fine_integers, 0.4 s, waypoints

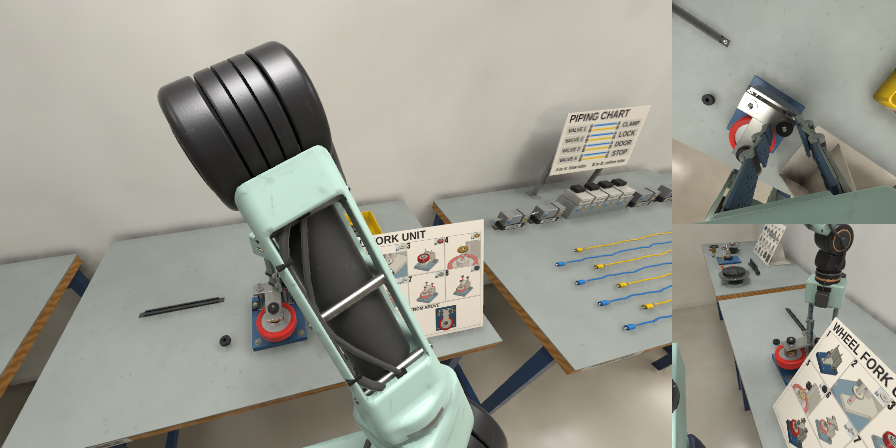R 476 148 130, 0 0 -100, 74 -68 0, 42. Base. Camera 2 116 716, 73 -17 -66, -23 -97 0
47566,14811,13009,28729,12644,-19,4157,0,0,0

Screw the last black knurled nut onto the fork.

47216,15451,16363,28247,13683,-15,4155,-7,11,0
